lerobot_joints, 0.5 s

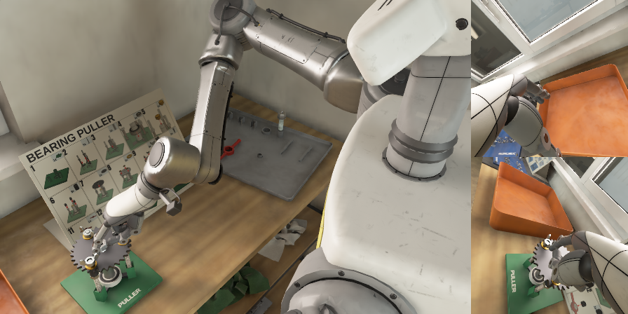R joints 90 45 -115 128 23 -51 100, 527 -11 157, 0 0 -100, 83 56 0, 0, tips 27 86 102, 31 121 130, 5 43 70, -11 41 63. L joints 35 63 -12 127 54 -100 51, 596 374 342, 0 0 -100, -99 -11 0, 104, tips 9 10 133, 25 -112 135, 6 -113 135, -11 -113 131. Torso joints 781. Base. Camera 88 408 854, 33 -70 -63, -91 -42 0
{"right_j1.pos": 90.5, "right_j2.pos": 45.3, "right_j3.pos": -114.6, "right_j4.pos": 128.2, "right_j5.pos": 22.7, "right_j6.pos": -51.0, "right_j7.pos": 100.4, "right_grip.pos": 0, "right_thumb_x.pos": 27.3, "right_thumb_y.pos": 85.7, "right_thumb_z.pos": 101.8, "right_index_x.pos": 30.8, "right_index_y.pos": 120.9, "right_index_z.pos": 129.9, "right_middle_x.pos": 5.3, "right_middle_y.pos": 43.2, "right_middle_z.pos": 70.4, "right_ring_x.pos": -10.8, "right_ring_y.pos": 40.9, "right_ring_z.pos": 63.4, "left_j1.pos": 34.6, "left_j2.pos": 62.7, "left_j3.pos": -12.0, "left_j4.pos": 126.9, "left_j5.pos": 53.6, "left_j6.pos": -99.6, "left_j7.pos": 51.4, "left_grip.pos": 100, "left_thumb_x.pos": 8.8, "left_thumb_y.pos": 9.9, "left_thumb_z.pos": 133.1, "left_index_x.pos": 24.9, "left_index_y.pos": -112.4, "left_index_z.pos": 134.9, "left_middle_x.pos": 6.5, "left_middle_y.pos": -112.6, "left_middle_z.pos": 135.3, "left_ring_x.pos": -11.4, "left_ring_y.pos": -113.3, "left_ring_z.pos": 131.3, "t1.pos": 781.0, "forward.pos": 0.0, "left.pos": 0.0, "turn_left.pos": 0.0}

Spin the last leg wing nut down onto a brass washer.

{"right_j1.pos": 91.3, "right_j2.pos": 39.8, "right_j3.pos": -112.4, "right_j4.pos": 124.6, "right_j5.pos": 26.6, "right_j6.pos": -52.1, "right_j7.pos": 100.5, "right_grip.pos": 0, "right_thumb_x.pos": 27.5, "right_thumb_y.pos": 85.6, "right_thumb_z.pos": 102.5, "right_index_x.pos": 31.2, "right_index_y.pos": 118.9, "right_index_z.pos": 130.2, "right_middle_x.pos": 5.5, "right_middle_y.pos": 43.0, "right_middle_z.pos": 69.2, "right_ring_x.pos": -10.8, "right_ring_y.pos": 40.9, "right_ring_z.pos": 63.3, "left_j1.pos": 34.8, "left_j2.pos": 62.6, "left_j3.pos": -12.1, "left_j4.pos": 126.8, "left_j5.pos": 53.6, "left_j6.pos": -99.7, "left_j7.pos": 51.4, "left_grip.pos": 100, "left_thumb_x.pos": 8.8, "left_thumb_y.pos": 9.9, "left_thumb_z.pos": 133.1, "left_index_x.pos": 24.9, "left_index_y.pos": -112.4, "left_index_z.pos": 134.9, "left_middle_x.pos": 6.5, "left_middle_y.pos": -112.6, "left_middle_z.pos": 135.3, "left_ring_x.pos": -11.4, "left_ring_y.pos": -113.3, "left_ring_z.pos": 131.3, "t1.pos": 780.2, "forward.pos": -0.1, "left.pos": 0.1, "turn_left.pos": 0.0}
